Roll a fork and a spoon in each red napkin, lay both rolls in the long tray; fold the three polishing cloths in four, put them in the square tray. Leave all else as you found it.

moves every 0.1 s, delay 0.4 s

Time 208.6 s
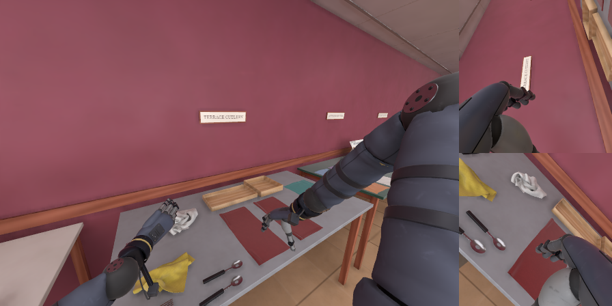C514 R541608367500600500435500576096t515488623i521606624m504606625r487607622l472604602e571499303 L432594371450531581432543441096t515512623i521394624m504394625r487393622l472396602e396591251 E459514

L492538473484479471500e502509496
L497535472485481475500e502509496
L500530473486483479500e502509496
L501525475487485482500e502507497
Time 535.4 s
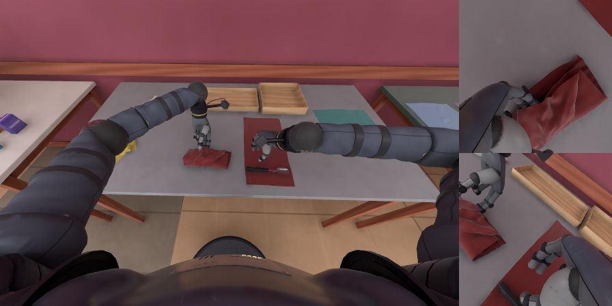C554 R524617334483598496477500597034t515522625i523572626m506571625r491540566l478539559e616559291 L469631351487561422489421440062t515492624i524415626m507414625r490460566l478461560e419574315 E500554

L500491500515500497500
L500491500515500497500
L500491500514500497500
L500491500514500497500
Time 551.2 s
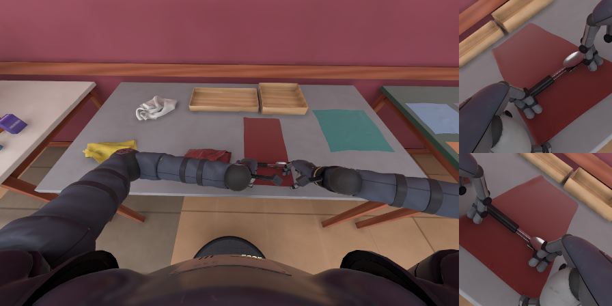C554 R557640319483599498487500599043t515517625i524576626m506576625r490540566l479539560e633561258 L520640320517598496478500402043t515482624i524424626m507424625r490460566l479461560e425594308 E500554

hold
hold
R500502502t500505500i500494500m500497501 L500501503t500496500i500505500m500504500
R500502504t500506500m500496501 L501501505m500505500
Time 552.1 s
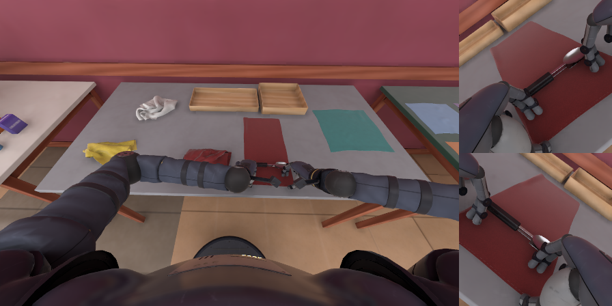C554 R557644320483599500487498599036t515521625i524571626m506572625r490540566l479539560e632563260 L520643322517599497478501402037t515480624i524428626m507428625r490460566l479461560e425596307 E500554

R500501506499500500500t499505500i500493499m500497501 L501501506t500496500i500506500m500504501
R500501504t500505499i500493499m500497501 Lt500496500i500506500m500503501
Rt500506499i500494499m500497501 Lt500495500i500506500m500503501
Rt500505500i500495500m500497501 Lt500495500i500506500m500503501
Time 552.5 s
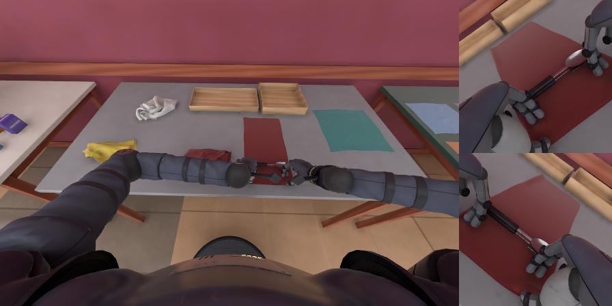C554 R556643322483599499487499599023t516526625i524563626m506564624r490540566l479539560e632563262 L520643324517598496478500402026t515475624i524434626m507435625r490460566l479461560e425594308 E500554

Ri500496500m500497501 L500501500t500495500i500506500m500504501
Rt500504500i500495500m500497501 Lt500495500i500506500m500504501
Rt500505500i500495499m500497501 Lt500495500i500507499m500505500
Rt500505500m500496501 Lt500495500i500507498m500505500
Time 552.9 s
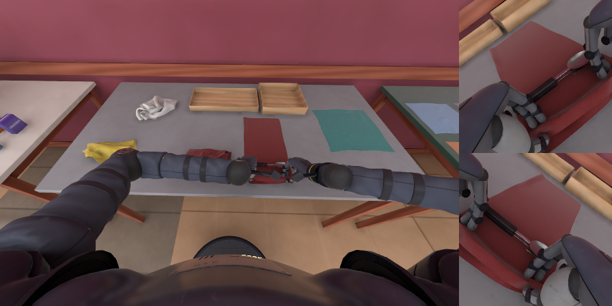C554 R556643324483599498487500599009t515532624i524554625m506558624r490540566l479539560e631563263 L521643326517598496478500402014t515470624i524442626m506441625r490460566l479461560e426594308 E500554

Rt500506500m500496501 Lt499495500m500505500
Rt500508499m500496500 Lt499494500m500505500
R501500500498500500500t500504499m500495500 L500499500498500500500t499493499
R501497502496500500500t500508498i498497499m500498499 L500496502496500500500t500493499i499500500m499501500
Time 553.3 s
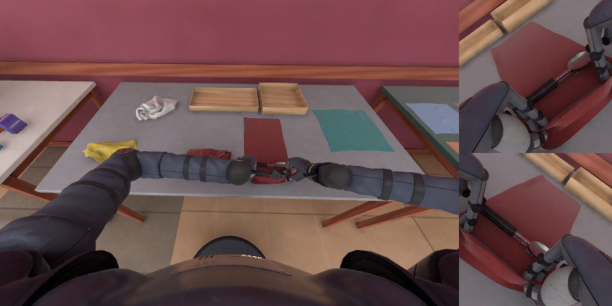C554 R556643324483599498487500599001t515536625i525550625m506554625r490540566l479539560e631563263 L521643326517598496478500402002t516464625i524449626m507447625r490460566l479461560e426594308 E500554

R501492504494501500500t501513496i497495498m500496497r500501498l500500498e499491507 L500491504495500500500t500490497i498503499m499504498r500500499l500500499
R500487506493500500500t501516495i497493498m499495497r500500497 L499487505493500500500t501487496i497505498m499506497r500500497l500500497
R500485507492500501500r500500497l501500497 L499486506491500500500t500491497i498505499m500505498
R500486508491500501500r500500497 L500486508491500501500m500504498r500500497l500500497
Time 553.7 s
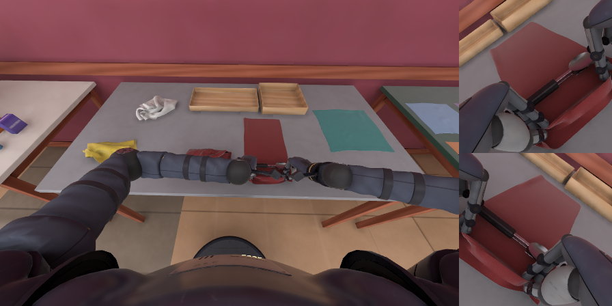C554 R556643324483598497487500599000t515537626i525550626m506551626r490540566l479539560e631563263 L521643326517598495478499402000t515463626i525451625m507450626r490460566l479461560e426594308 E500554

R501489511490500500500r500500497l501501497 L501488510490500501500r500500497
R501491514489500500500r500500497 L500492514489500500500r500499498l500499498
R500493516489500500500m500495497r500500497l500500498 L499493516489500500500t500491497e503489506
R500494516488500500500r500501497l500500498 L499494515488500501500m499504498r500499499
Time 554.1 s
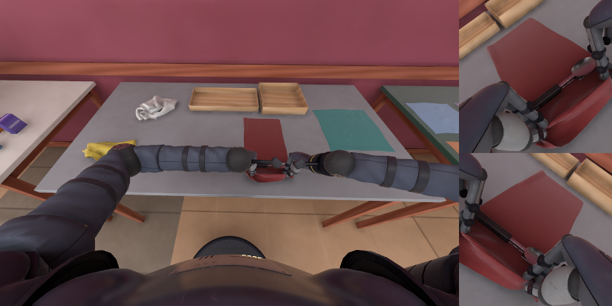C554 R556638326482598487487511599000t514538625i524550625m506551626r490540563l479539557e631559266 L520638327517597485478488403000t515461626i524450626m507450626r490460564l479461557e425590310 E500554

R500497516487500501500l500500498 L500497515488500501500t500490497m499505498r500499499
R501502516487500501500r500501498l500501498 L501503516487500500500t500489496i499505498m499505497r500499498l500500499
R501507516487500500500 L500507516487500500500t501487496r500499498l500499498
R500508516486500500500r499501498l500501499 L500508516487500501500t501486496i498505498m499506497r500499497
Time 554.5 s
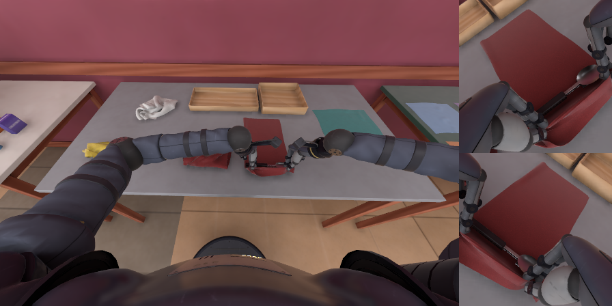C554 R556634331482594471487527596000t514538625i524549625m506551626r490540560l479540554e628556273 L521634332516594469479473406000t515462625i524451625m507450626r490459561l479460555e427586312 E500554

R500507513488500501500l500501499 L499507513489500501500t501485495i498505498m499506497l500499498
R500505509492500501500r500501499 L500504508492500500500r499499498
R500502504496500500500r500501499 L500502504496500500500t501487496l500500499
L500500501499500500500t500490497i499503499m500504498
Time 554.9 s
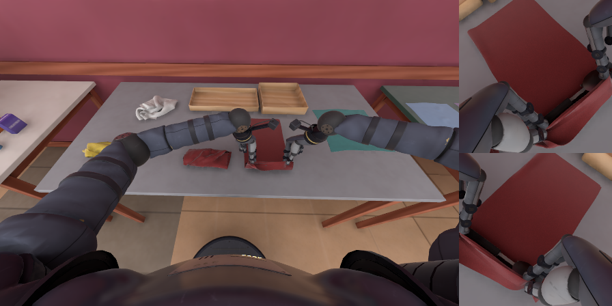C554 R557634338481586453487545588000t514538625i524549625m506551625r490541557l479541552e622556283 L521634339515586451479454414000t515462625i524452625m506451626r490458559l478459554e431585314 E500554

Lt500491497r500501501l501501501
Lr500501502l501501502
Lr500501503
Ll500500502
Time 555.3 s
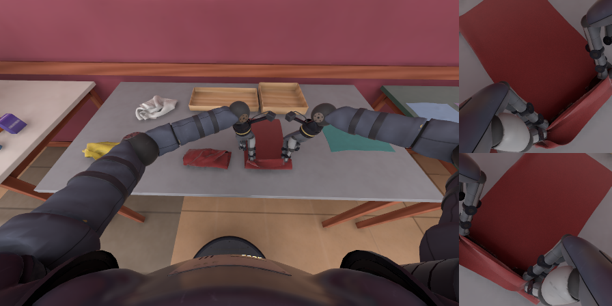C554 R556636341480579442486557581000t514538625i524549625m506551625r490542556l478542551e617558290 L521636342514579440479443421000t515462625i524452625m506451626r490457557l478458552e437584314 E500554

R501500501 L499501501
R500501502 L499502503
R500502503 L500504506
R501504504 L500507510
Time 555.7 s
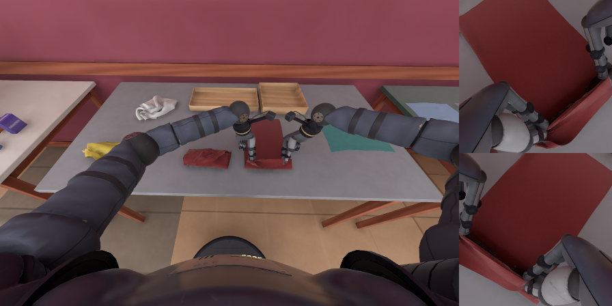C554 R556636341480579442486557581000t514538625i524549625m506551625r490543556l478542551e617558290 L521636342514579440479443420000t515462625i524452625m506451626r490458559l479459553e437584314 E500554

R501504505 L500507511
R500503504 L500505509
R500502502 L500504506t500489497
Lt501488497i498504499m500505498r500500499l501500499
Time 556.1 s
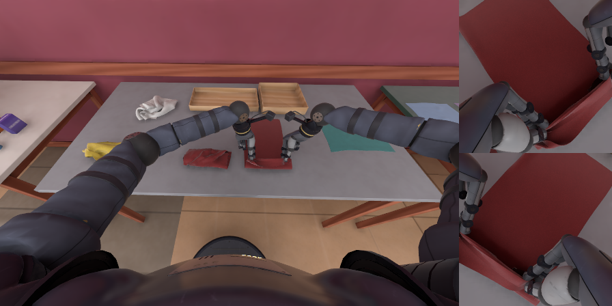C554 R557636342480579442486557581000t514538625i524549625m506551625r490543556l478542551e617558291 L521637344514579440479443420000t515462625i524452625m506451626r490458560l478459554e437585314 E500554

Lt500489497m500504498
Lt500491498i499504499
hold
hold
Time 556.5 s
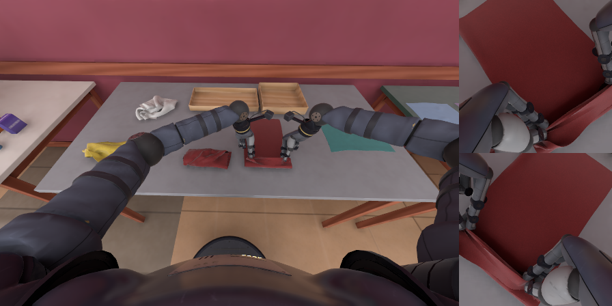C554 R557638344480579442486557581000t514538625i524549625m506551625r490543556l478542551e616559292 L521639348514579440479443421000t515462625i524452625m506451626r490458560l478459554e440585314 E500554

R500499501t501511496i499497499m500498498r500500501l500500501 L499499500t500494498i499500500m499501499r500500501l501500501
Rt501500498i500508501m501508499r500500503l500500503 L499499501t500504499i500490502m500491500r500500502l501501502
R500498501t501488499i501518500m501517500r500498508l501498506 L500499501t499514499i500482502m500481500l500501504
Rt501484500i501520500m500518501r500498506l501498507 L500498501t500516499i500481501m500481499r500503504
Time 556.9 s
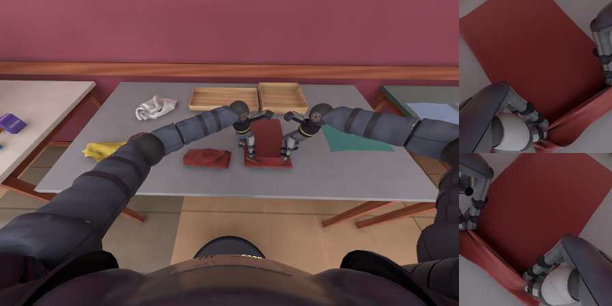C554 R557638344480579442486557581000t514538625i524549625m506551625r490543556l478542551e616559292 L521639348514579440479443420000t516461626i525451625m507450626r490458559l479459554e440585314 E500554

Rt500485500i500516498r500499503 Li499485499m500487499r500502504l500500503
Rt500493500i499508499r500500502l500499503 Li499492498
Rr500500502 Lt500502500m500498500
Rr500500502 Li500499499r500499501l500501501
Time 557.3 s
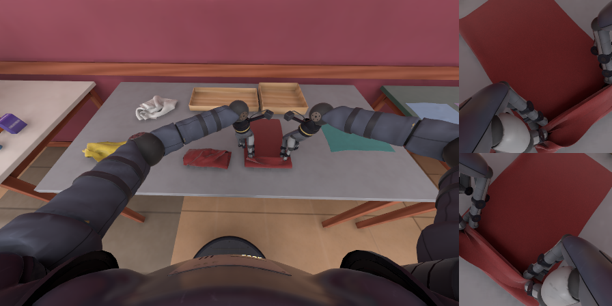C554 R557638344480579442487557581006t515536624i524556627m507559625r490542559l478541554e616559292 L521639348514579440479443420008t515466625i524443627m507441626r490459561l479460556e440585314 E500554

Rr500500502 Lr500499501
hold
hold
R500498503501500500500 L500498503501500500500
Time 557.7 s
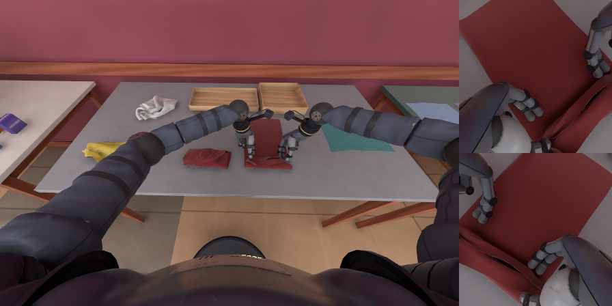C554 R557638344480579442486557581034t515522624i524572625m506571626r490541564l478539560e616559292 L521639348514579440479443420033t515477624i523429626m507429625r490461565l479460559e440584314 E500554

R500495508503500500500 L500495507502500500500
R500491512505500500500e499493502 L500491511504500500500
R500488514506500499500 L501487513506500500500
R500485515507500499500 L501484513508500499500
R500484514507500500500 L500483512508500499500
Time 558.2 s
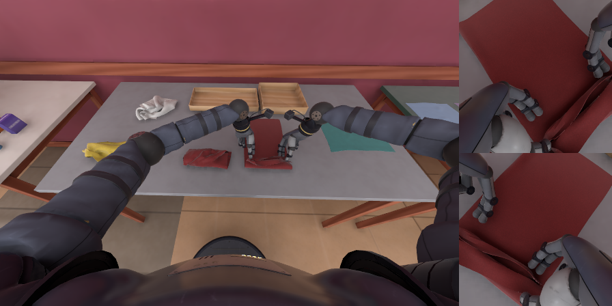C554 R557637345480580443486556582034t515522624i524572625m506571626r490540566l478539560e616559292 L521638349514579441479444420034t515478624i523429625m507429625r490460566l478461560e440584314 E500554

R500484514507500500500 L499483512508500500500e495487504
R500485514508500500500 L500484512507500500500
R500487512507500500500 L500486511506500500500
R501491508504500500500 L500491508505500500500
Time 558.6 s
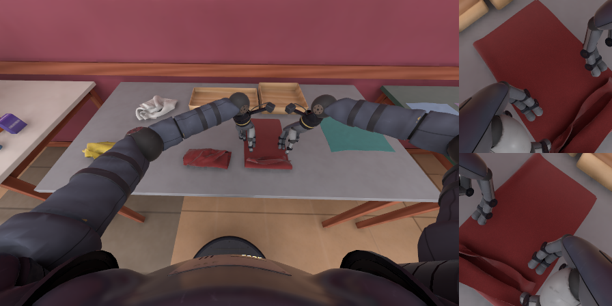C554 R557632352481585451487548587034t515522624i524572625m506571626r490540566l478539560e615556292 L521632355515585449479452415034t515478624i523429625m507429625r490460566l478461560e440581316 E500554

R500495505502500500500 L500495504
R500498502 L500498501
hold
hold
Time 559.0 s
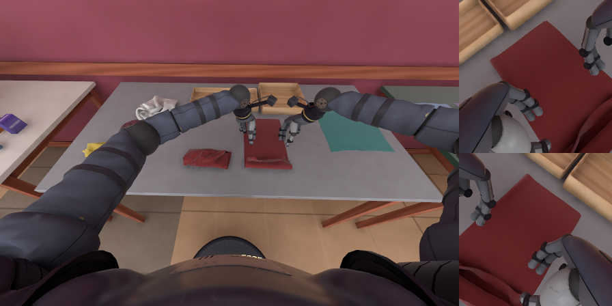C554 R557626358481589460487538591034t515522624i524572625m506571626r490540566l478539560e616554292 L521626361515589458479461410034t515478624i523429625m507429625r490460566l478461560e439577317 E500554

hold
hold
hold
hold
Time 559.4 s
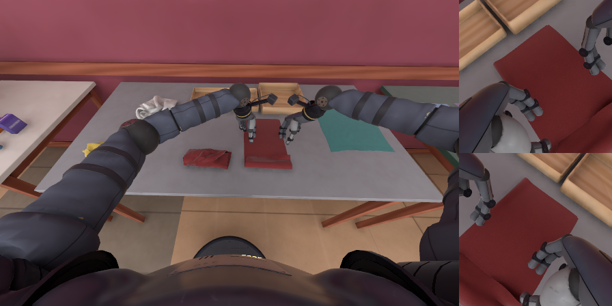C554 R557625359481590461487537592034t515522624i524572625m506571626r490540566l478539560e616553292 L522625361515590459479462410034t515478624i523429625m507429625r490460566l478461560e439576317 E500554

B500500499
B504500489
B511500472
R502501501 B516499456
R503502501500500500500 L503502502500500500500 B518499449
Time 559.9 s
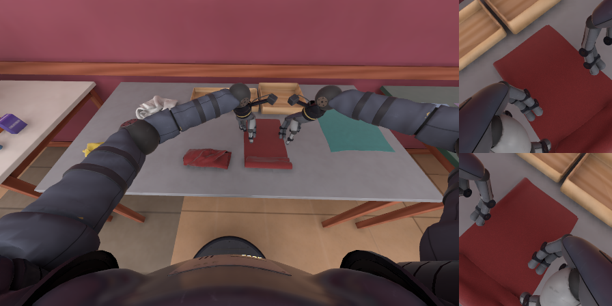C554 R557625359481590460487538592034t515522624i524572625m506571626r490540566l478539560e616553292 L522625361515590459479462410034t515478624i523429625m507429625r490460566l478461560e439576317 E500554

B517499454
R500499499 B513500467
R498498499 L497498498 B506500486
R496498499 L496498499
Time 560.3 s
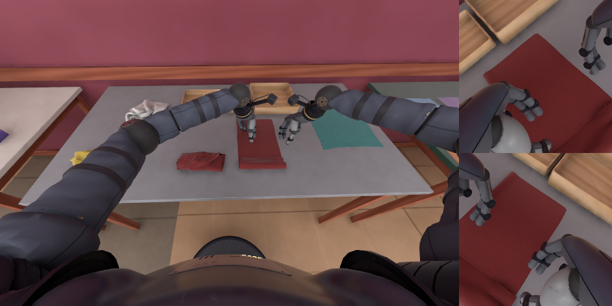C554 R558625359481590461487537592034t515522624i524572625m506571626r490540566l478539560e617553292 L522625361515590459479463410034t515478624i523429625m507429625r490460566l478461560e440576318 E500554

hold
hold
hold
hold
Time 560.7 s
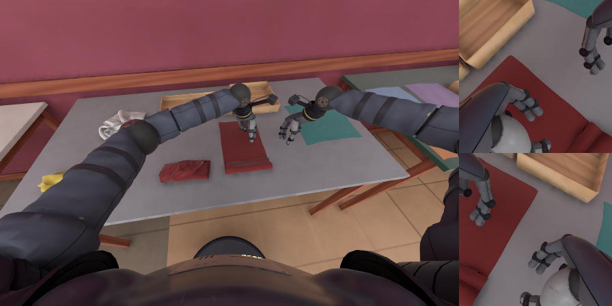C554 R557625358481590461487537592034t515522624i524572625m506571626r490540566l478539560e615553291 L522626361515590459479462410034t515478624i523429625m507429625r490460566l478461560e438576317 E500554

hold
hold
R494500508502499500500t500495500i500506500m500506499 L493500506502499500500t500506500i500494500m500494500
R488501517505498500500 L486501514505498500500
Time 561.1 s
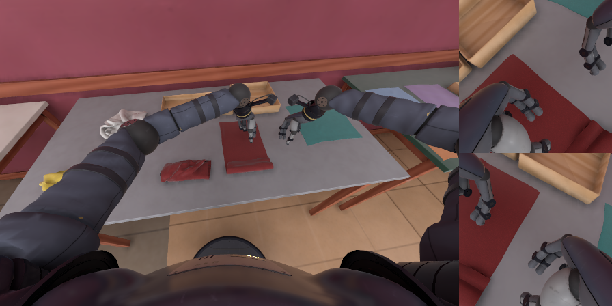C554 R557625359481590461487537592034t515522624i524572625m506571626r490540566l478539560e616553292 L521625361515590459479463410034t515478624i523429625m507429625r490460566l478461560e439576317 E500554

R481502524507496500500i500504500m500505500 L480501520507496500500
R478502529508496500500t500498500 L476502523508495500500
R477502531508496501500 L475502525509496501500
R477501531509496501500 L475501525509496501500
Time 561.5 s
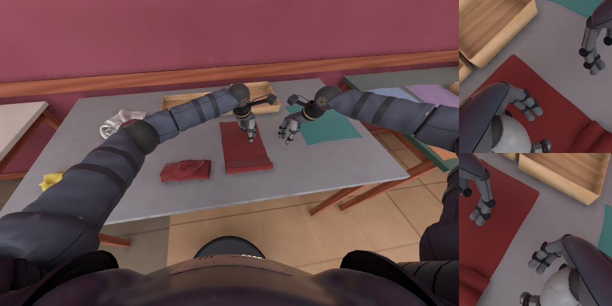C554 R556625360481590462486536592037t515521624i524573625m506572625r490540566l478539560e615554293 L520625363515590460479464409037t515479625i523427625m507427625r490460566l478461560e438576318 E500554

R477502531509496500500e477503517 L475501525509495500500
R477502531509496500500e475503518 L475502525509495500500
R477502531509495500500 L475502525509496501500
R478503531509496500500 L476503524508496501500
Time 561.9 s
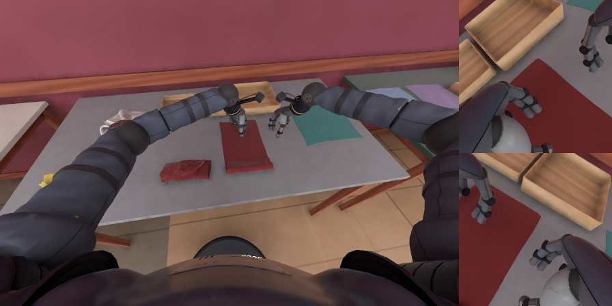C554 R547626373483594471480526595045t515517624i524577625m506577625r490540566l478539560e607556301 L511626373517595472485475404046t515484624i523423625m507423625r490460566l478461560e432576317 E500554

R480506531509497501500 L479507525508496500500
R481511529508498501500 L483513525507498500500e500503499
R484518527507499501500 L486519525506499501500e506504500
R487523525506500501500 L490522523506499501500e510506500
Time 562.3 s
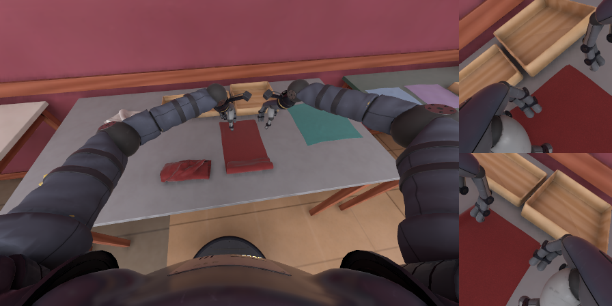C554 R537627387484597482473513595045t515517624i524577625m506577625r490540566l478539560e596558309 L500627385518598487492488401046t515484624i523423625m507423625r490460566l478461560e426576316 E500554

R492523516504500500500 L495520514504500500500e509508499
R497517506 L498514506
R500508501 L500507501
L501502499
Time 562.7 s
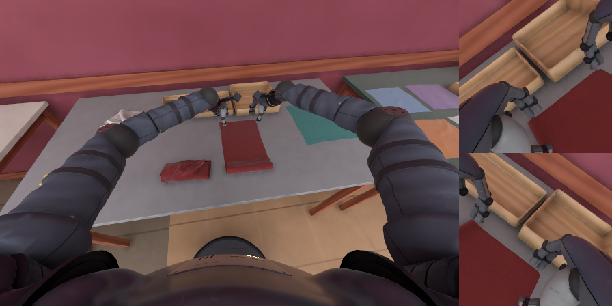C554 R529632401483598493470502595045t515517624i524577625m506577625r490540566l478539560e583565314 L492633397517598498495498400046t515484624i523423625m507423625r490460566l478461560e426578315 E500554

R501500500
hold
hold
hold
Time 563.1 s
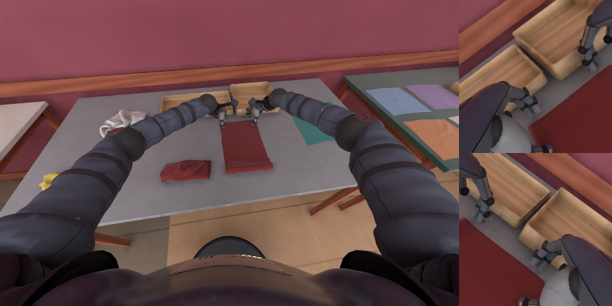C554 R526640405483599496470499595045t515517624i524577625m506577625r490540566l478539560e576571315 L490639401517598501495502400046t515484624i523423625m507423625r490460566l478461560e428581315 E500554

R500501502 L499501501
R500502504 L499502503
R499503505 L499503505
R499504505 L499504506
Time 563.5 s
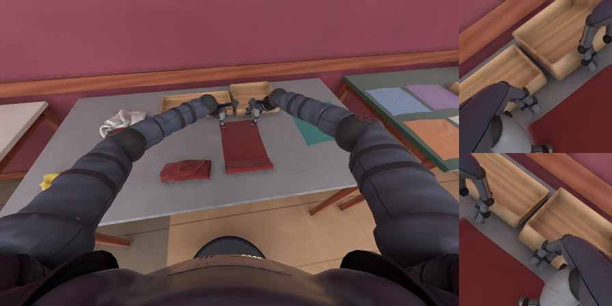C554 R527640405483599496470499595045t515517624i524577625m506577625r490540566l478539560e576571315 L490640401517598501495502400046t515484624i523423625m507423625r490460566l478461560e428581315 E500554

R499506503 L500506504499500500500
R500507502 L500507501
R500506501 L500505501
R500504500 L500504501
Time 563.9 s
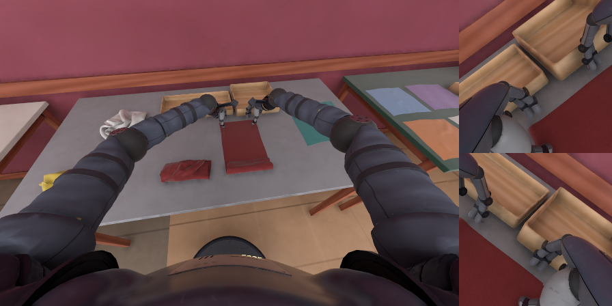C554 R526641407483599496470499595045t515517624i524577625m506577625r490540566l478539560e573572316 L490641403517598501495502400046t515484624i523423625m507423625r490460566l478461560e430581315 E500554

R500502500 L500502500
hold
hold
hold
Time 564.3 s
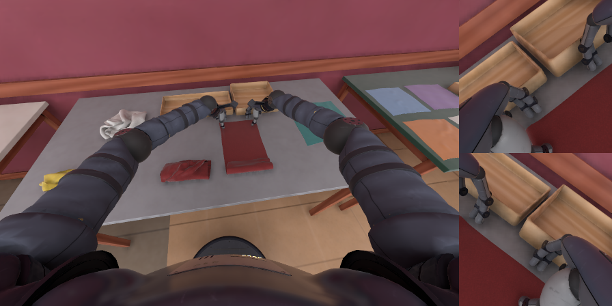C554 R526643408483599496470499595045t515517624i524577625m506577625r490540566l478539560e570574316 L490643403517598500495501400046t515484624i523423625m507423625r490460566l478461560e432582315 E500554

hold
Rt500505500i500496500m500496500 Lt500494500i500504500m500504500
R500501500499500500500i500495500m500495500 Li500505500m500505500
Rt500505500i500495500m500495500 Lt500494500
Rt500504500i500495500m500495500 Lt500495500i500505500m500505500
Rt500504500i500495500m500495500 Lt500496500i500504500m500505500
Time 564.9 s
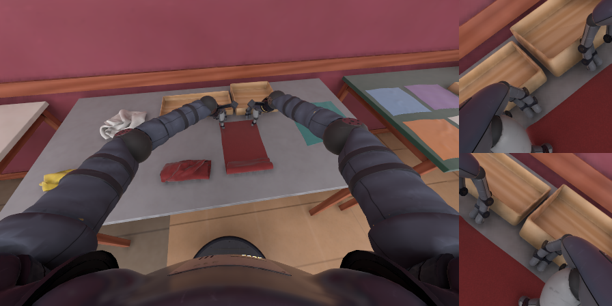C554 R526643408483599496470498595045t515517624i524577625m506577625r490540566l478539560e570574316 L490643403517598500495501400046t515483624i523423625m507422625r490460566l478461560e432582315 E500554

Rt500504500i500495500m500495500 Lt500496500i500504500m500505500
Rt500504500i500495500m500495500 Lt500496500i500504500m500505500
Rt500504500i500495500m500495500 Lt500495500i500504500m500504500
Rt500505500i500495500m500496500 Lt500495500i500504500m500504500
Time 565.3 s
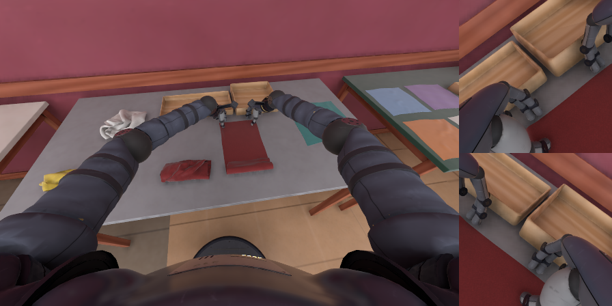C554 R526643408483599496470499595032t515523624i524570625m506571625r490540566l478539560e570574316 L490643403517598500495501400032t515476625i523429625m507428625r490460566l478461560e432582315 E500554

Rt500505500i500495500m500496500 Lt499495500i500505500m499504500
Rt500505500i500495500m500496500 Lt499495499i500505500m499504500
Rt500505500i500495500m500496501 Lt500495499i500505500m500504500
Rt499505500i500494500m500496501 Lt500495500i500505500m500504500
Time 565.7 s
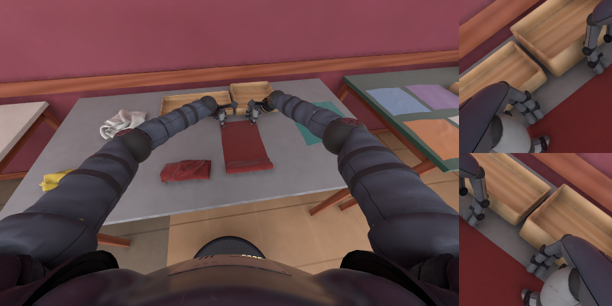C554 R526643408483599496470499595022t515527625i524564625m506565625r490540566l478539560e570574316 L490643403517598500495501400022t516471625i523434625m507434625r490460566l478461560e432582315 E500554

Rt499505500i500494500m500496500 Li500505500m500504500
Rt500505500i500494500m500495500 Lt500497500i500505500m500504500
Rt500505500i500494499m500495500 Lt500495500i500505500m500504501
Rt500505500i500494499m500495500 Li500505500m500504501
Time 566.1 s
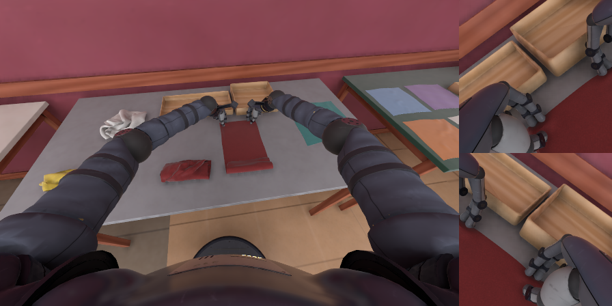C554 R526643408483599496470499595010t516534625i524557626m506560625r490540566l478539560e570574316 L490643403517598500495501400011t515465624i524440625m506439625r490460566l478461560e432582315 E500554

Rt500506500m500495500 Lt500495500i500506499m500504500
Rt500506499m500495500 Lt500494500i500506499m500505500
Rt500507499m500495500 Lt500494500m500505500
Rt500505498m500499499 Lt500494499m500505500
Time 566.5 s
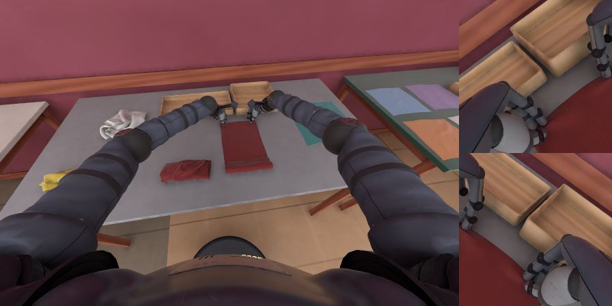C554 R526643408483599496470499595000t515540625i524550625m506554625r490540566l478539560e570574316 L490643404517598500495501400001t515461625i524447626m506444625r490460566l478461560e432582315 E500554

Rt501509497i498496499m499497498r500500499l500500499 Lm500506500
Rt501514495i497494498m499494497r500500497l501500497 Lt500491497i498505498m500505498
Lt501486496i498506498m499506497r500500497l501499498
Rr500500497l501501497 Lt501484495i498507497m499507496
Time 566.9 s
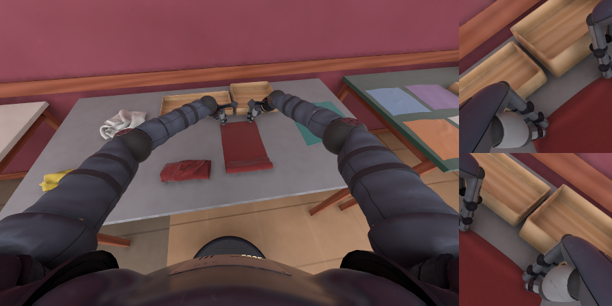C554 R526643408483599496470499595000t515541626i525549625m507551626r490540566l478539560e570574316 L490643404517598500495501400000t515459626i525451626m506448626r490460566l478461560e432582315 E500554

Rr500500497l501501497 Lr500500497l501499497
R500497501501500500500 L500498501501500500500r500500497
R500491503503500500500r500500497l500500498 L499491503503500501500t501488496l501500498
R500482505506500501500l500500498 L499482505506500501500t501489497i497506498m499504498r500500497l500500498
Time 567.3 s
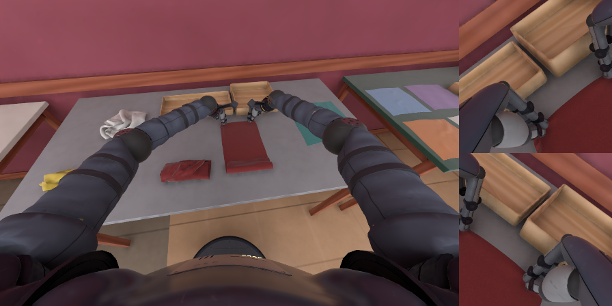C554 R526643408483599496470499595000t515542625i523548625m506551626r490540563l479539557e570574316 L490643404517598500495501400000t515456625i525451625m506450626r490460564l479461558e432582315 E500554

R499475506508500502500t501509497i499496499m500496498r500501497l500500498 L499475506508500501500t500493497i497505498m499503498l500500498
R499471505509500501500t501507498i500497499m500497498l500501499e516483501 L499472505509500501500t500493497i497505498r500499498l500499498
R500472502508500501500r499501500l500501500 L500472502508500501500t500492497
R501473496506500501500l500501501 L500474496506500500500t501489497i498505499m500503499r500499499
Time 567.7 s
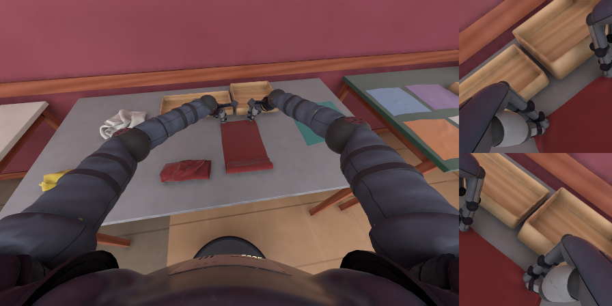C554 R526641409483599499470496595000t515542625i523548625m506551626r490540560l479540554e571573316 L490641404516599503495504400000t516455625i526451625m506451625r490460561l479460555e432581315 E500554

R501476489503500501500r500500502l500500501 L502475489503500500500t500500499i499498500m501498500r500499501l500500501e484490500
R502476485502500501500t501508498m499497499r500500501 L503476484502500500500i499498500r500500504l500501503
R503476483t501509497i498496498r500501500 L503476483r500501505l501502504
R503477482501500500500t500501499i499502500m500499500r500500501l501500501 L502477483501500500500t500492497i498504499m500503499r500501503
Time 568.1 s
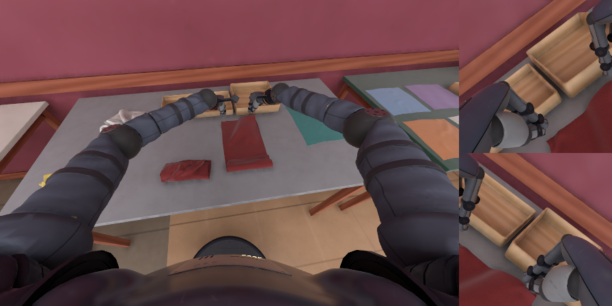C554 R526628411482598511470484594000t514543625i524548625m507550625r490541558l479541553e579567315 L489628406515598516495516401000t515457625i524452625m506452625r490459559l479459553e427578315 E500554

R502477483t500502499i499501500r500499503l501499503e519484491 L503477483t500490496i498506498m499504498r500499498l500499499
R503478482t501506498i499498499m500497498r500499504e517485492 L503479482t500491497i499505498r500500497l500500498
R503479480t501508497r500500502e518486490 L503480480t500493498i499504498m500502499r500500497l500500498
R503482478r500500499l500500499 L503481479t500492497i499504498m500502499r499499498l500499498
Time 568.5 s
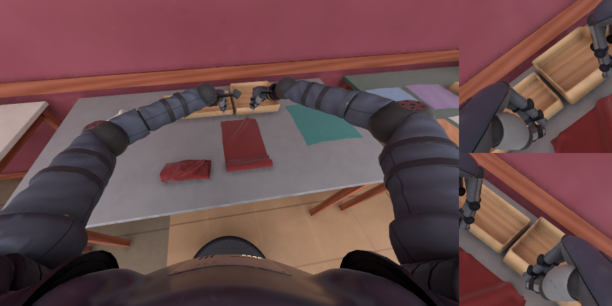C554 R527618404481597514470480593000t515543625i524549625m506551626r490542559l478541554e589559312 L490617400515597519495520402000t516457624i524449625m506450625r490460563l479461557e419575315 E500554

R503483477t501508497i499496499m500496498r500501498l500501498 L504482478l500499498
R503484477499500500500t501509497r500500497 L503484477499500500500r500499498e493491499
R503484477498500500500r500500497l500501498 L503484477498500500500t500492497i498505498m500503498l500499499
R503484476t501507498i499497499m499497499r500501498 L503484477r500499498l500499498
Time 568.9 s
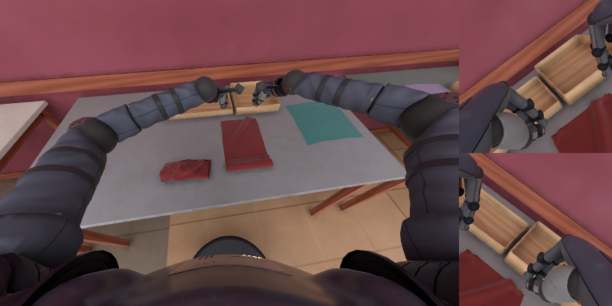C554 R528607396481597515470480593000t515543624i524550625m506551625r490541563l479540557e597552308 L491608391515597519495520402000t516456624i524449625m506451625r490459560l479460555e415572314 E500554

R503484477r500501500 L503485476t500491497
R503484477498500500500t501506498r500500501l501500501 L504484476499500500500
R504485476l501499501 L504485476498500500500r500500499
R504488475498499499500r500499502l500499502 L504487475498500500500e498491501
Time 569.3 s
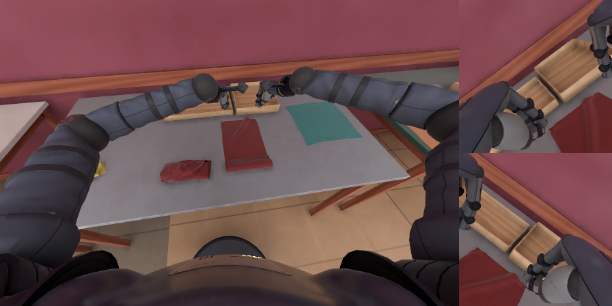C554 R530601386481597514470481594000t515543624i524550626m507550625r490541559l478541554e605549303 L493601381515597518496519402000t516455624i524449625m506451624r490458558l478459553e411569314 E500554

R503490474497499499500 L504490474497500500500t500492497
R503491473497500500500e510492488 L503492474497500500500
R504492473497500500500 L503492473497500500500
R504493473497500500500 L504492473497500500500
